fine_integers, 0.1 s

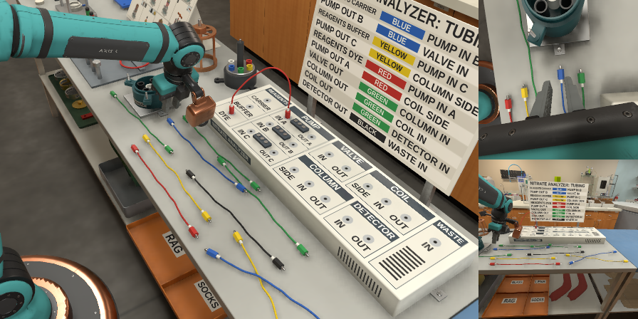R 615 71 72, -1 37 -93, 100 1 -1, 22. Camera 105 -848 769, 48 59 -65, 78 -63 0
61485,7138,7244,-20042,-20133,-3836,2195

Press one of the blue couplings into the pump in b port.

61763,8003,5095,-20575,-18797,-4880,2195
